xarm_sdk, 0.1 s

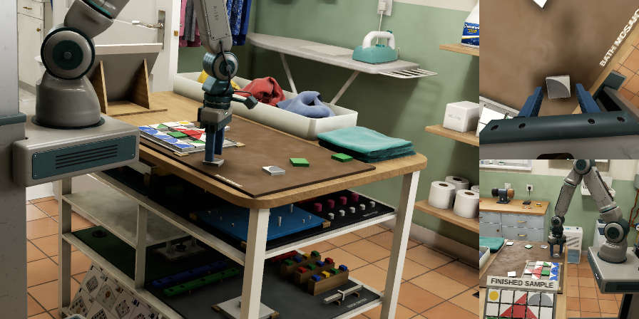R 361 -184 37, 0 0 -100, -90 -44 0, 57. Base. Camera -800 -1265 523, 72 62 -30, 67 -74 8
arm.set_servo_cartesian([360.7, -184.4, 37.2, -180.0, 0.0, -64.2])
arm.set_gripper_position(441)
base.move(0.0, 0.0, 0.0)

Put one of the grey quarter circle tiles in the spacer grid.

arm.set_servo_cartesian([361.9, -183.7, 34.1, -180.0, 0.0, -64.2])
